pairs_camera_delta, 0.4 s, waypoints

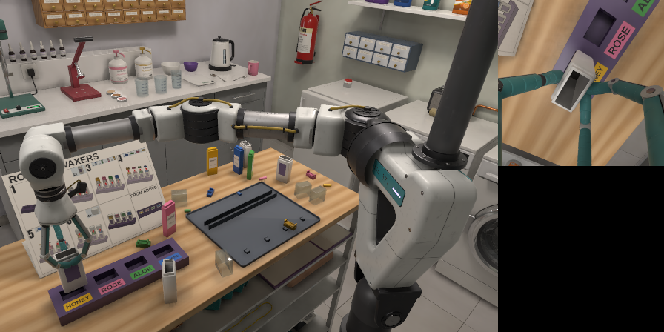R -439 232 884, -8 84 53, 63 46 -63, 23, tips 0 -30 199, 5 10 195, -6 10 196. Base. Camera 811, 6 -87 -49

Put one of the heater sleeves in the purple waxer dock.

position x=-8 y=+6 z=-1 rotation rx=+0.0 ry=-0.4 rz=+0.6 grip=-15 thumb thumb_x=+0 thumb_y=+31 thumb_z=-10 index index_x=-10 index_y=-23 index_z=-8 middle middle_x=+10 middle_y=-23 middle_z=-9 | base forward=+0 left=+0 turn_left=+0.0
